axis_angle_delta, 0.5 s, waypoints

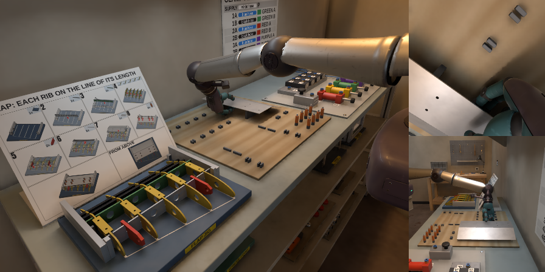R 735 -231 53, 1 -96 -26, -1 26 -96, 18, tips 15 30 124, 24 63 125, 7 63 125, -10 40 66, -21 39 60. Base. Camera 76 590 444, 63 -62 -46, -72 -69 -7

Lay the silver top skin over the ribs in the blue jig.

position: -0.3 -0.2 -0.1; rotation: -0.82 0.14 -0.56 0.9; gripper: 0.0; thumb: 0.2 1.7 -0.5; index: -0.1 -0.7 -0.2; middle: 0.0 -0.8 -0.2; ring: 0.0 0.0 -0.4; little: 0.1 0.1 -0.4
base: 0.0 0.0 0.0
